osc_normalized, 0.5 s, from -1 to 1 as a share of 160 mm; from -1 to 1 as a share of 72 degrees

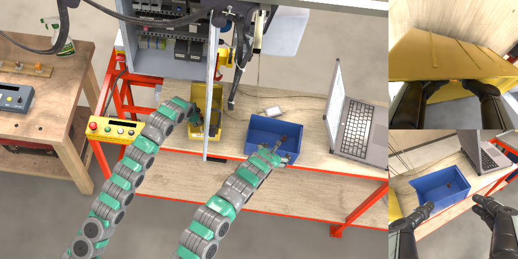R 777 -359 1185, 69 -20 -70, -27 -96 1, 72, tips 0 -45 145, 12 44 146, -12 44 147. L 902 14 1039, 46 -16 -88, 78 54 31, 14, tips 0 14 145, 12 -19 147, -12 -14 146. Camera -39 -298 2731, 45 16 -88, 36 -93 2

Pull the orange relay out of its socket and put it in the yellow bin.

[0.000, 0.000, 0.000, 0.000, 0.000, 0.000, -0.15, 0.000, 0.000, 0.000, 0.000, 0.000, 0.000, 0.000, 0.000, 0.000, 0.010, -0.036, -0.162, 0.002, 0.028, 0.009, 1.00, 0.000, 0.000, 0.000, 0.000, 0.000, 0.000, 0.000, 0.000, 0.000]
